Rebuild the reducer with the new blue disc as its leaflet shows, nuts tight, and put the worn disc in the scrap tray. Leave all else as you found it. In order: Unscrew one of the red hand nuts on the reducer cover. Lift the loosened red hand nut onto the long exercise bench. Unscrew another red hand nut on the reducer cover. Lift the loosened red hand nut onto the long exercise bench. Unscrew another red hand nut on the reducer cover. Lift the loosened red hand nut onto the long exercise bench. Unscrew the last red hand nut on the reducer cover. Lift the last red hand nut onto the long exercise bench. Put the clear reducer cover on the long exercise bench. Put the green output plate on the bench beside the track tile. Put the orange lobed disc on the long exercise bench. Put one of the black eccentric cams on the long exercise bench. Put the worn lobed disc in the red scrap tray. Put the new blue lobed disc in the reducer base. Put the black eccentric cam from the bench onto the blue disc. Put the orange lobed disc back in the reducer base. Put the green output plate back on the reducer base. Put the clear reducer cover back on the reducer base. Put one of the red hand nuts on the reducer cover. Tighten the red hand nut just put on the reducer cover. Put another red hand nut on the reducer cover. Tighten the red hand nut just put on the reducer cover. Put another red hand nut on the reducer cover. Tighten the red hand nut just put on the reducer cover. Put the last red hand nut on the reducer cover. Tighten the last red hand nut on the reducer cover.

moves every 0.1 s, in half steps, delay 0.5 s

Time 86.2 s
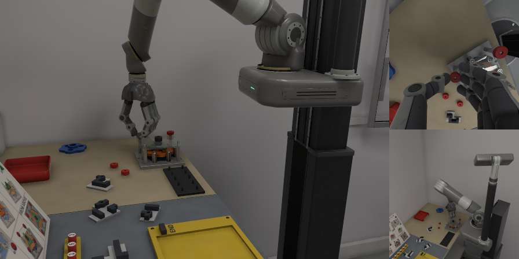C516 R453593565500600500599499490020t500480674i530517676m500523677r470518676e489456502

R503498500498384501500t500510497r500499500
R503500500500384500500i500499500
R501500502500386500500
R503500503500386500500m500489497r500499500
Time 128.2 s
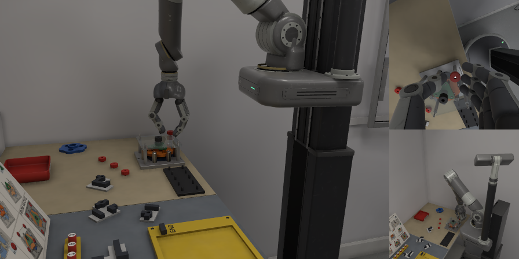C516 R480592573500600500598500479031t500472675i530526678m500526678r470526678e495442519

R500500500500508500500
hold
hold
R502500499500498500500t500503500i500496500m500496500r500496500
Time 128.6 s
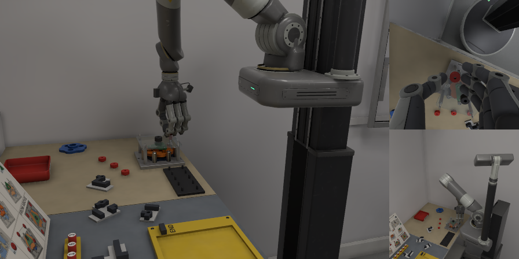C516 R481592574500600500556500417031t500472675i530526678m500526678r470526678e492448510

R502500499500496500500t500511500i500488500m500488500r500488500
R500500500500492500500m500488500
R498500501500488500500t500510501i500495500m500500499r500495500
R498500501500472500500t500499500m500497499
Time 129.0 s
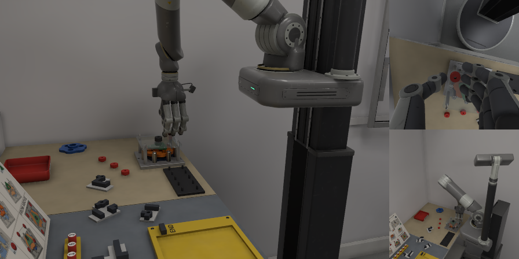C516 R481592574500600500545500411031t500472675i530526678m500526678r470526678e491450508

R498502501500450500500t500503498i500499499m500493497r500499499
R499502498500422500500t500507496i500496498m500489497r500496498
R499500498500400500500t500511495i500494498m500488497r500494498
R500500500500390500500
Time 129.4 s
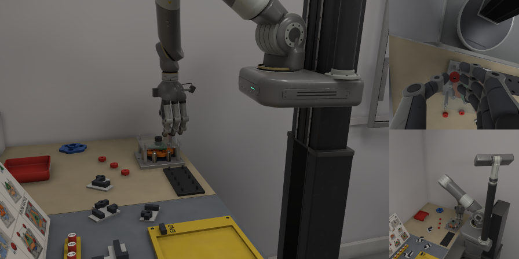C516 R481592573500600500549500413020t500478676i530516678m500522680r470516678e491449509

R499500498500386500500e521464558
R502498499500384500500m500488497
R502498499498384501500
R502500499500384500500
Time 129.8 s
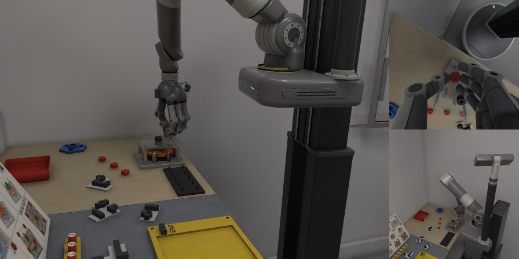C516 R480592573500600500578500437020t500479675i530515677m500522679r470515677e493446513

R502500499500384500500
R502500499500384500500
R503500500497386500500
R503500500497386500500
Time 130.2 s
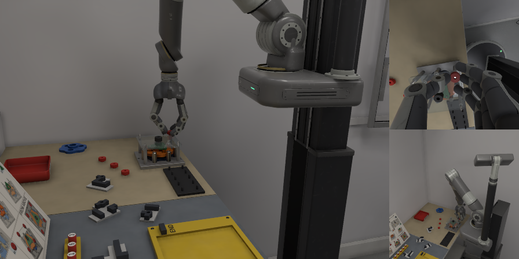C516 R480592573500600500596500529019t500480675i530511676m500522679r470510676e498437528

R501500502500384500500
R501500502500384500500
R501500502498386501500
R501500502497386500500
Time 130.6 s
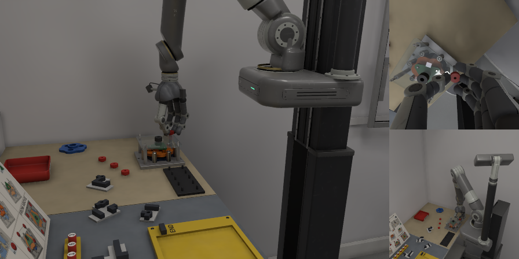C516 R481592573500600501547499588019t500480675i530511676m500522679r470510676e502433536

R500500503499384498500
R500500503500384500500
R500500503500386500500
R500500503499386498500
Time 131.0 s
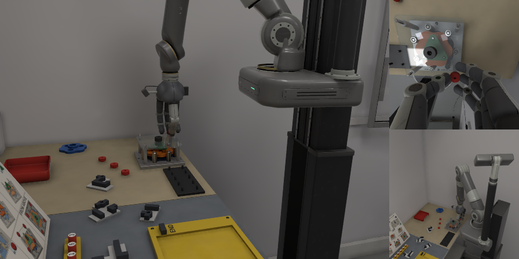C516 R481592573500600501461499592019t500480675i530511676m500522679r470510676e506431546

R498500501499386498500
R498500501500384500500
R498500501500384500500
R498500501500386500500
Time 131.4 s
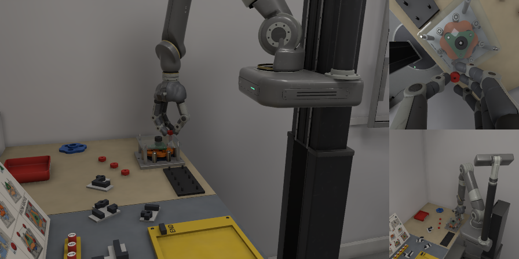C516 R481592573500600500404500527019t500480675i530511676m500522679r470510676e510430555

R498500501500386500500
R498500501500384500500
R497500500500384500500t500510497m500487496
R499500498500386500500
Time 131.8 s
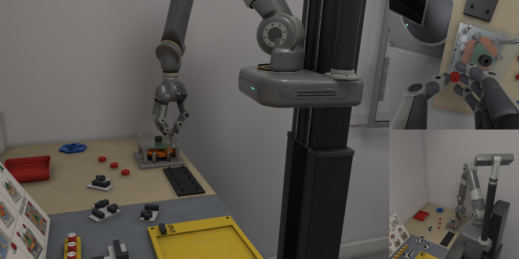C516 R481592574500600500425500434019t500480675i530511676m500522679r470510676e514430564

R499500498500386500500
R499500498500384500500
R499500498500388500500
R499500498500412500500
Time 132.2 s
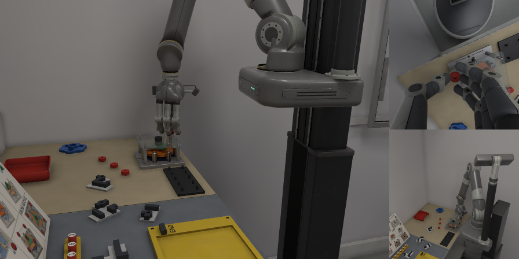C516 R481592574500600500493500400019t500480675i530511676m500522679r470510676e517431570

R500500500500442500500
R500500500500470500500
hold
hold
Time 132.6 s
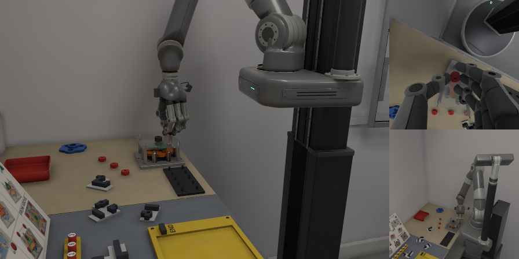C516 R480592574500600500573500432019t500480675i530511676m500522679r470510676e521433578

R500500500500504500500t500508497i500499500m500489497r500499500
R500500500500506500500t500503499m500496499
R500500500500514500500t500499500i500501500m500501500r500501500
R501502502500530500500t500498500i500503500m500502500r500503500
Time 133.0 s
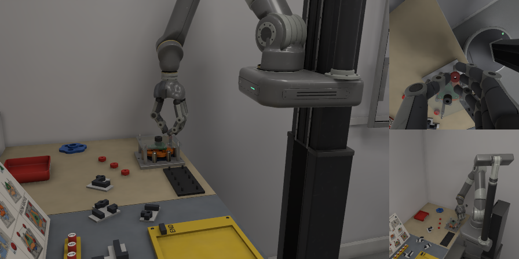C516 R480592573500600500597500475019t500481675i530511676m500522679r470510676e523434583

R501502502501564502500t500497500i500505500m500503500r500505500
R501500502501594502500t500496500i500505500m500504500r500505500
R502498499500608500500t500492500i500511501m500505499r500511501
R503500500500610500500t500494500i500510502m500503499r500511502
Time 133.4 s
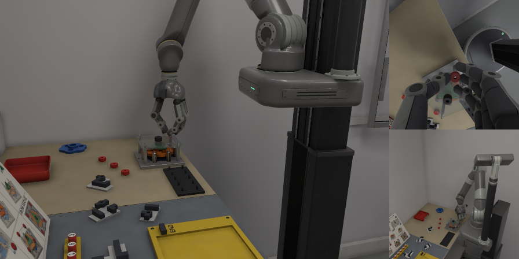C516 R480592573500600500596500473019t500480675i530510676m500523679r470510676e523434583

R501500502500610500500t500496500i500509502m500499499r500509502
R500500500500612500500t500499500r500505501
R502500499500612500500
R503500500500610500500
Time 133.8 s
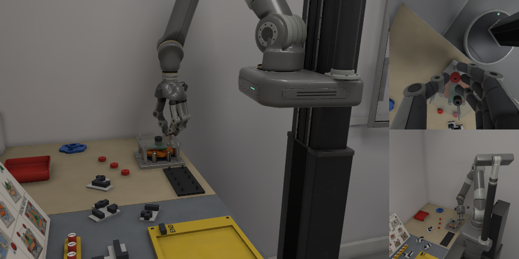C516 R481592574500600500567500425027t500476676i530515676m500527680r470515676e520432576

R503498500500610500500i500501500r500501500e481494463
R502498499500608500500
R500500497500608500500
R502500499500610500500
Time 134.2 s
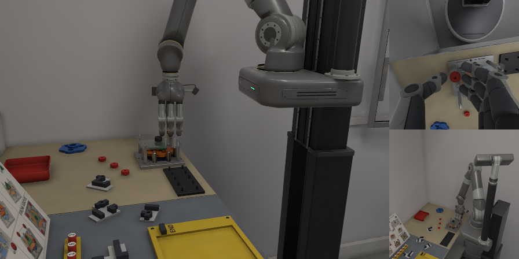C516 R481592574500600500498500400033t500472676i530524678m500528679r470524678e517431571

R502500499500610500500
R500500497500610500500
R500500497500610500500
R499500498500610500500
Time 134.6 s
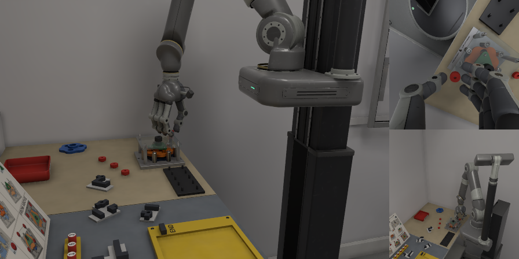C516 R481592573500600500417500444032t500472676i530526678m500527678r470526678e512430562

R499500498500610500500
R499500498500610500500
R499500498500608500500
R499500498500608500500
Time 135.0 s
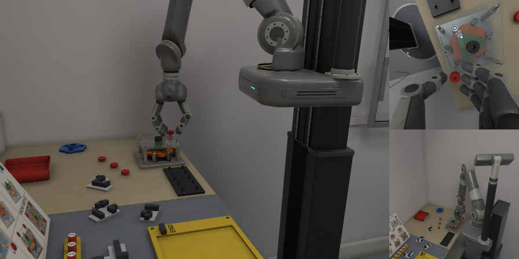C516 R481592573500600500401500516032t500472676i530526678m500527678r470526678e510430556

R497500500500610500500
R497500500500610500500
R499500498500608500500
R500500500502610499500
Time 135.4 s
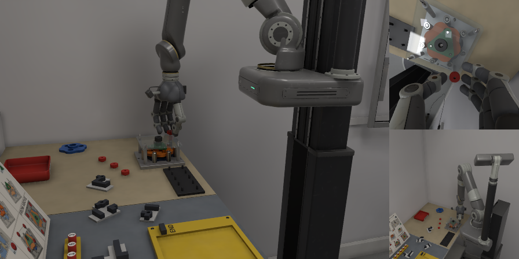C516 R481592573500600500457500590032t500472676i530526678m500527678r470526678e506431547

R500500503502610499500
R498500501500610500500
R498500501500610500500
R500500503502610499500
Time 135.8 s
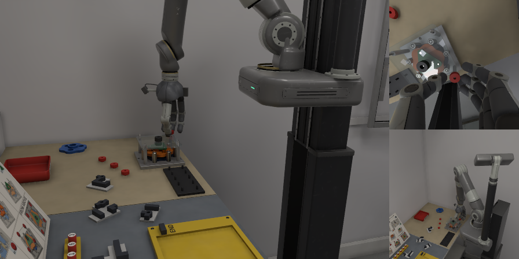C516 R481592573500600499529501596032t500472676i530526678m500527678r470526678e503432540

R501502502502608499500
R501502502502610499500
R501500502500610500500
R500500500501606502500
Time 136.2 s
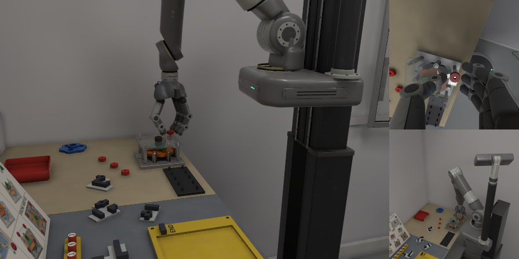C516 R480592573500600499595500531032t500472676i530526678m500527678r470526678e497438526

R501500502500582500500
R501500502500554500500
R501500502500526500500
R500500500500508500500
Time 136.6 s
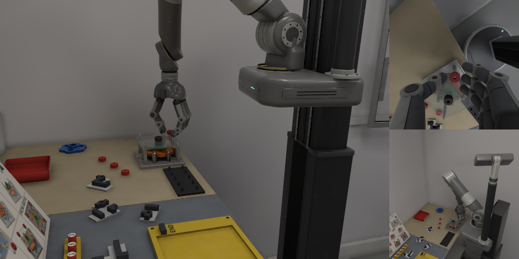C516 R480592573500600500586499449032t500472676i530526678m500527678r470526678e493445514

R500500500
hold
Rt500504500i500496500m500495500r500496500
R500500500500498500500t500512500i500488500m500487500r500488500
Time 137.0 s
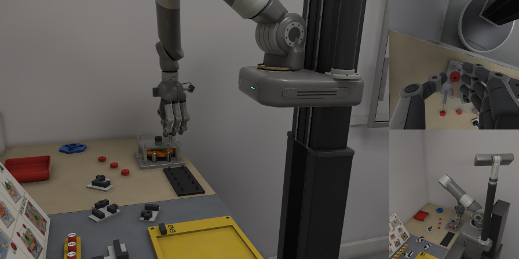C516 R481592574500600500547500412032t500472676i530526678m500527678r470526678e491449509

R500500500500494500500i500488500
R500500500500492500500t500499500i500501500m500500499r500501500
R498500501500488500500t500500498i500504499m500498497r500504499
R498500501502472499500t500505496i500502498m500496496r500503498
R500500500502452499500t500509496i500498498m500494497r500498498
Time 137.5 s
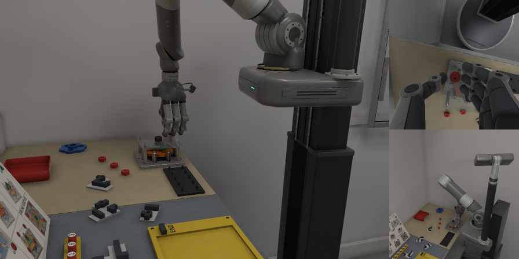C516 R481592574500600500546500411028t500473676i530524678m500525679r470524678e491449509

R500500500500424500500
R500498500498400501500t500508497i500496499m500491498r500496499
R502498499500388500500t500507498r500497500
R502498499500386500500e522464555
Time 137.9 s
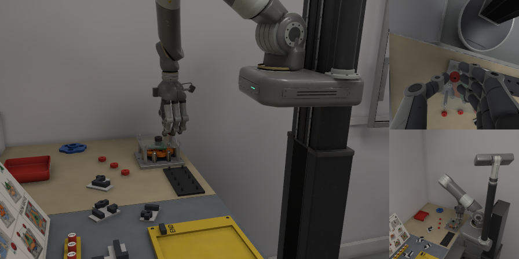C516 R480592574500600500553500415022t500477675i530520678m500523678r470520678e492448510

R502498499500384500500t500507498
R502500499500384500500t500508497i500499500m500490497r500499500
R502500499500384500500i500499500r500499500
R502500499500384500500
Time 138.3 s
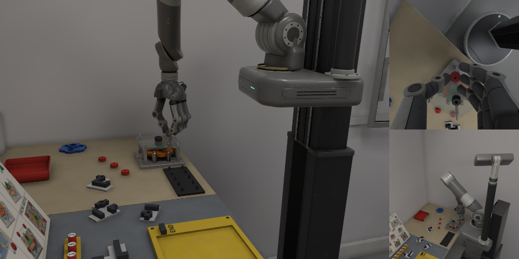C516 R480592573500600500593500464020t500480674i530517676m500523678r470517676e494442518

R501500502499384498500r500499500
R501498502499384498500t500508498
R501500502500386500500
R501500502498386501500i500499500
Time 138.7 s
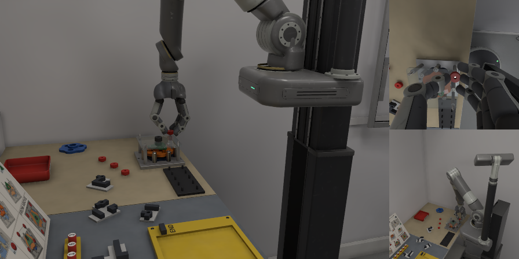C516 R480592573500600500587500549019t500480674i530515676m500523678r470516676e499435530

R501500502498384501500m500489497r500499500
R500500503500384500500t500509497
R500500503500386500500
R500500503499386498500
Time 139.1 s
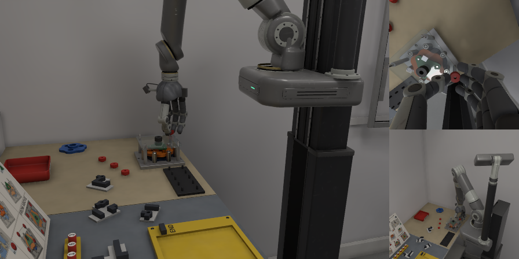C516 R481592573501600500526500596019t500480674i530515676m500523678r470515676e502433538

R500500503499384498500
R498500501500384500500
R498500501500384500500
R498500501500384500500
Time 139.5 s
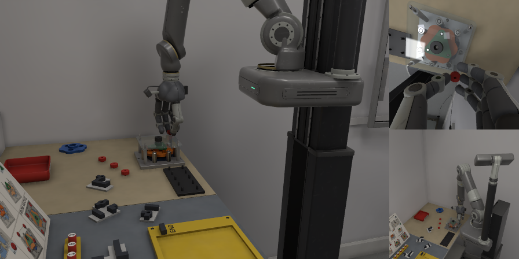C516 R481592573500600500442500581019t500480675i530514676m500523678r470514676e507430548

R498502501499386498500
R498500501499386498500
R497500500500386500500
R499502498500386500500
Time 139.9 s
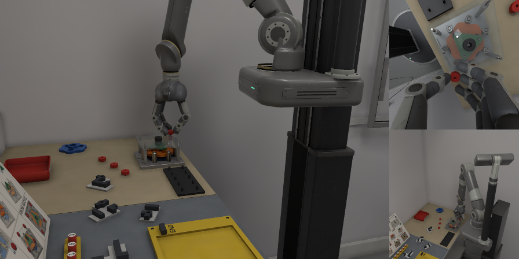C516 R482592573500600500400500495019t500480675i530514676m500523679r470514676e511429558

R499500498500384500500
R499500498499384498500
R499502498499386498500
R502502499500386500500
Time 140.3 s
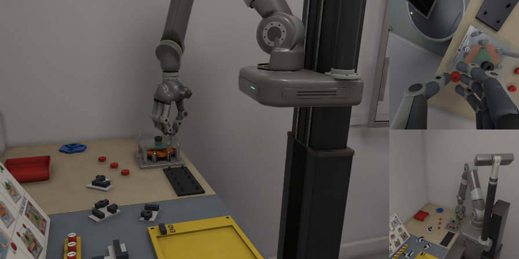C516 R481592574500600500441500419019t500481675i530514676m500523679r470514676e514430565

R502500499498384501500
R502500499500388500500
R502502499500412500500
R502502499500442500500i500499500m500487496r500499500
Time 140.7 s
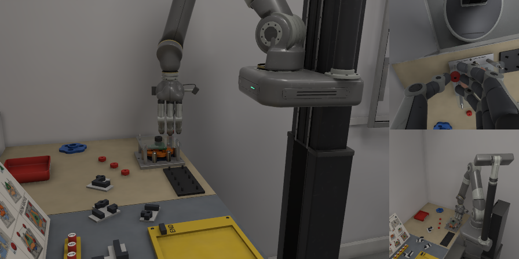C516 R481592574500600500516500401019t500481675i530514676m500523679r470514676e517431571

R500500500500470500500
hold
R501502502
hold
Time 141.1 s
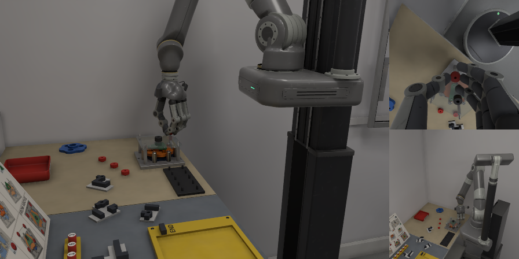C516 R480592573500600500586500449019t500481675i530514676m500523679r470514676e521433579

Rt500507498m500490497
R501500502499502498500t500503499m500496499
R501500502499506498500t500499500i500501500m500501500r500501500
R501502502500514500500t500498500i500502500m500502500r500502500
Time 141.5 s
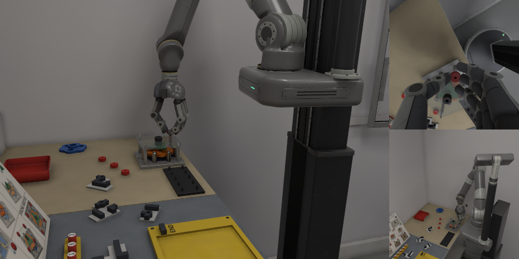C516 R480592573500600500597500475019t500481675i530513676m500523679r470513676e522433582

R501502502500528500500t500497500i500504500m500503500r500504500
R502500499500560500500t500496500i500505500m500504500r500505500
R501500502500592500500t500494500i500508501r500509501
R501500502500606500500i500508502m500500499r500508502
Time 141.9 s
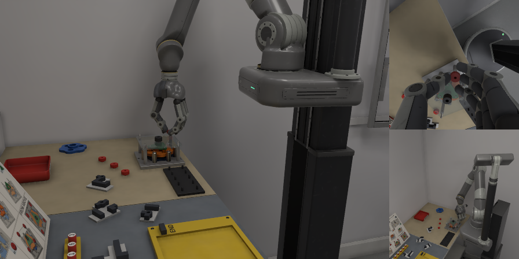C516 R480592573500600500597500474020t500480675i530513676m500523679r470513676e523434582

R501500502502610499500t500496501i500507502r500507502
R503498500502610499500
R502498499500610500500i500503501
R502500499500608500500
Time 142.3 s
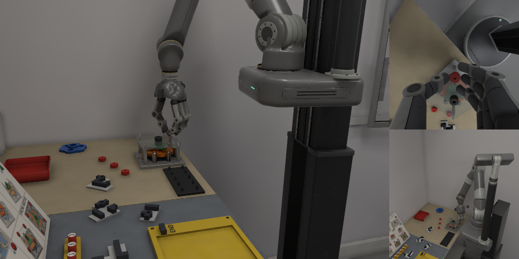C516 R481592573500600500582500443027t500477675i530517676m500527679r470517676e521433580

R503500500500608500500r500501500
R500500500500610500500
R502500499500610500500
R502500499500608500500
